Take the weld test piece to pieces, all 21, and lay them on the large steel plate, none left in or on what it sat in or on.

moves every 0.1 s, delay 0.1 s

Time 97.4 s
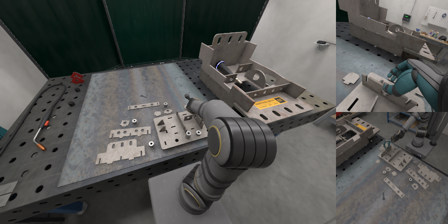C547 R549628378486588544595500530020t512523604i518556605m504556605e533547280

R501509500
R502518499
R502525498
R500524498
R500516499
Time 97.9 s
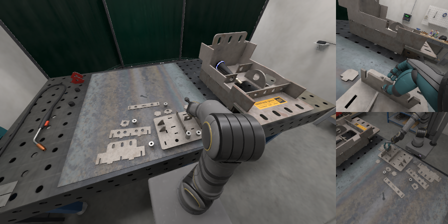C547 R549634377486589544595500530020t512523604i518556605m504556605e531547282

hold
hold
Rt500502500i500498500m500498500
Rt500504500i500495500m500496500
Rm500496500
Rt500503500i500495500m500496500
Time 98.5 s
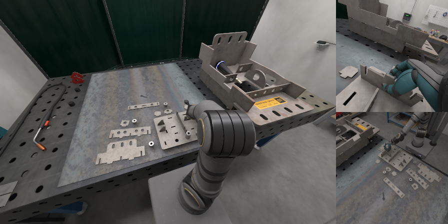C547 R549637377486589544595500530015t513526604i518553605m504553605e529547285

Rt500503500i500495500m500496500
Rt500503500i500495500m500496500
Rt500503500i500495500m500495500
Rt500503500i500494500m500495500
Rt500503500i500496500m500495500
